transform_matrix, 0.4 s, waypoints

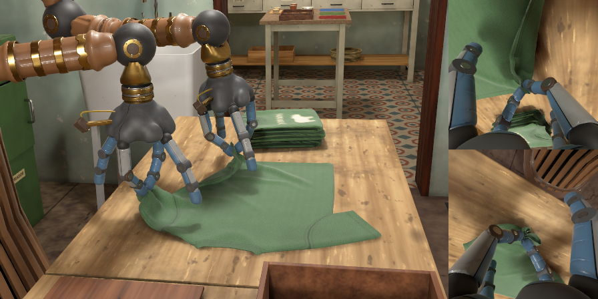R 399 -176 54, 0 0 -100, 43 90 0, 0, tips 0 -12 174, 116 0 177, 0 7 172, -116 0 177. L 574 39 57, 16 5 -99, -93 -32 -17, 0, tips 0 12 178, 116 0 177, 0 -6 174, -115 0 177. Camera 611 -1205 500, -5 94 -34, 100 4 -3
right matrix: -0.905 0.426 -0.003 0.399 0.426 0.905 -0.003 -0.176 0.002 -0.005 -1.000 0.054; gripper: 0.000; thumb: 0.000 -0.012 0.174; index: 0.116 0.000 0.177; middle: 0.000 0.007 0.172; ring: -0.116 0.000 0.177
left matrix: 0.322 -0.933 0.158 0.574 -0.947 -0.319 0.047 0.039 0.006 -0.165 -0.986 0.057; gripper: 0.000; thumb: 0.000 0.012 0.178; index: 0.116 0.000 0.177; middle: 0.000 -0.006 0.174; ring: -0.115 0.000 0.177

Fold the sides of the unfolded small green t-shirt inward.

right matrix: -0.908 0.418 -0.004 0.401 0.418 0.908 -0.003 -0.174 0.002 -0.004 -1.000 0.056; thumb: 0.000 0.003 0.164; index: 0.115 0.000 0.177; middle: 0.000 -0.013 0.157; ring: -0.116 0.000 0.176
left matrix: 0.240 -0.919 0.314 0.546 -0.971 -0.229 0.071 0.062 0.007 -0.322 -0.947 0.063; thumb: 0.000 -0.011 0.162; middle: 0.000 0.019 0.155
